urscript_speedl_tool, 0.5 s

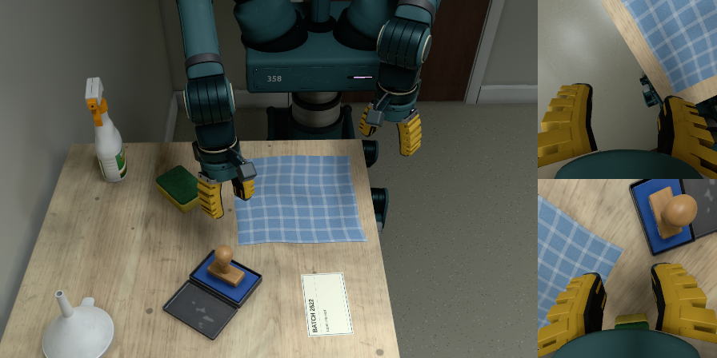R -83 749 711, 9 98 -16, -72 -4 -69, 44. L 204 704 818, 0 100 0, -75 0 67, 59. Camera 866, -1 70 71, 100 2 0

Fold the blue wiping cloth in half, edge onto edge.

speedl(in_tool([-0.098, -0.130, 0.053, 0.13, -0.19, -1.05]), a=5) # right
rq_move(150) # right
speedl(in_tool([0.050, 0.071, 0.143, 0.01, 0.00, 1.03]), a=5) # left
rq_move(146) # left
